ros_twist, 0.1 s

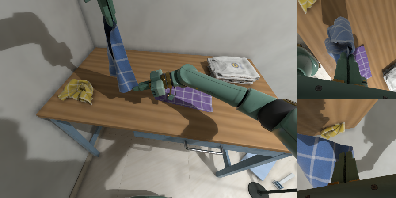R 546 52 919, 2 95 -31, -100 2 0, 2. L 579 108 1165, 28 -4 -96, 64 -74 22, 2. Base. Head 0 50. Camera 174 -1 1285, 64 0 -76, 0 -100 0

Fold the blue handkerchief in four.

right_twist: {linear: {x: 0.004, y: 0.001, z: -0.002}, angular: {x: 0.00, y: 0.00, z: 0.00}}
right_gripper: {position: 0.000}
left_twist: {linear: {x: 0.004, y: 0.000, z: -0.002}, angular: {x: 0.00, y: 0.00, z: 0.00}}
left_gripper: {position: 0.000}
cmd_vel: {linear: {x: -0.005, y: -0.006}, angular: {z: 0.00}}
head: {pan: 0.00, tilt: 0.00}
